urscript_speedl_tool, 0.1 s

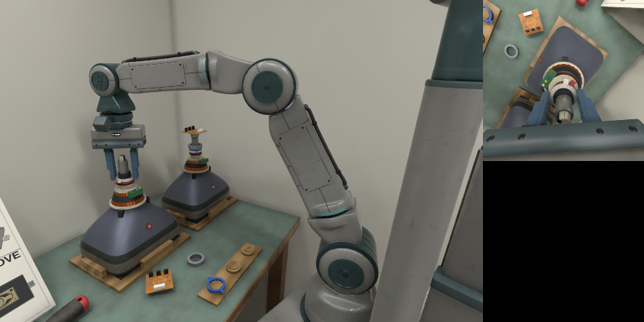R -284 263 627, 0 100 0, -99 0 -16, 41. Camera 1247, 1 33 94, 100 -2 0

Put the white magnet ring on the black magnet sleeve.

speedl(in_tool([0.001, 0.000, 0.003, 0.00, 0.00, 0.00]), a=5)
rq_move(126)
